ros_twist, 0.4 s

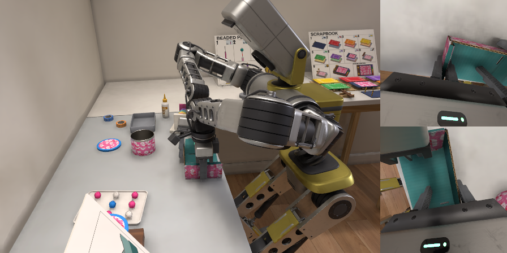R 342 7 823, 20 41 -89, 98 -12 17, 59. L 323 108 819, 0 0 -100, -12 -99 0, 9. Base. Camera 462 788 1321, -13 -89 -44, -99 16 -3

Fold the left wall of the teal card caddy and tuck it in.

right_twist: {linear: {x: 0.000, y: 0.000, z: 0.000}, angular: {x: 0.00, y: 0.00, z: 0.00}}
right_gripper: {position: 0.059}
left_twist: {linear: {x: 0.000, y: 0.000, z: 0.000}, angular: {x: 0.00, y: 0.00, z: 0.00}}
left_gripper: {position: 0.006}
cmd_vel: {linear: {x: 0.000, y: 0.000}, angular: {z: 0.000}}
